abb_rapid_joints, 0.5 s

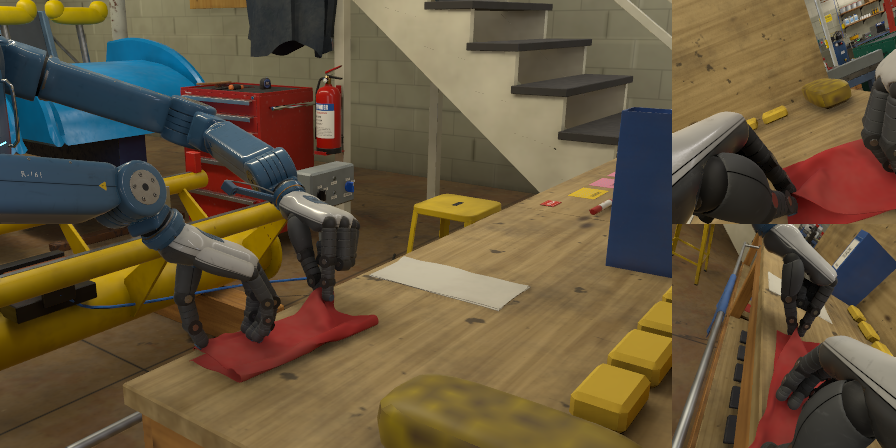R joints 65 80 -84 124 52 -42 37, 615 -363 883, 4 2 -100, 93 36 4, 56, tips 21 28 177, 30 105 178, 6 105 178, -18 106 173, -39 109 155. L joints 70 14 -87 82 51 -26 40, 781 -262 902, 6 -45 -89, -67 64 -37, 0, tips 18 -58 178, 24 -75 179, 9 -64 89, -15 -61 79, -31 -60 72. Torso joints 381. Camera 681 -1382 1345, 10 96 -28, 99 -11 -1
T_ROB_R: MoveAbsJ [64.7,79.9,-84.1,124.4,52.1,-42.3,37.3], vmax, fine, tool0;
T_ROB_R: g_MoveTo 55.8;
T_ROB_R: Set_thumb [21.1,28.0,176.6];
T_ROB_R: Set_index [29.6,105.2,178.1];
T_ROB_R: Set_middle [5.9,105.0,178.2];
T_ROB_R: Set_ring [-17.6,105.7,172.6];
T_ROB_R: Set_little [-39.3,109.1,155.0];
T_ROB_L: MoveAbsJ [69.5,13.7,-86.9,81.9,50.7,-26.3,40.2], vmax, fine, tool0;
T_ROB_L: g_MoveTo 0.0;
T_ROB_L: Set_thumb [17.6,-57.8,178.0];
T_ROB_L: Set_index [23.9,-75.3,179.1];
T_ROB_L: Set_middle [9.2,-63.7,89.0];
T_ROB_L: Set_ring [-14.6,-60.8,79.2];
T_ROB_L: Set_little [-31.4,-59.6,72.0];
Set_torso [380.7];

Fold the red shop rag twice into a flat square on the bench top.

T_ROB_R: MoveAbsJ [64.1,79.5,-84.2,123.8,50.7,-41.3,38.0], vmax, fine, tool0;
T_ROB_R: g_MoveTo 34.6;
T_ROB_R: Set_thumb [21.2,33.0,176.6];
T_ROB_R: Set_index [29.6,97.6,178.1];
T_ROB_R: Set_middle [5.9,95.7,178.2];
T_ROB_R: Set_ring [-17.5,98.0,172.6];
T_ROB_R: Set_little [-39.4,101.4,155.0];
T_ROB_L: MoveAbsJ [69.6,13.7,-86.9,81.8,50.9,-26.2,40.1], vmax, fine, tool0;
T_ROB_L: Set_thumb [23.5,-82.6,169.4];
T_ROB_L: Set_index [26.6,-53.7,170.7];
T_ROB_L: Set_middle [9.2,-63.6,89.5];
T_ROB_L: Set_ring [-14.8,-60.6,79.5];
T_ROB_L: Set_little [-30.7,-59.3,72.8];
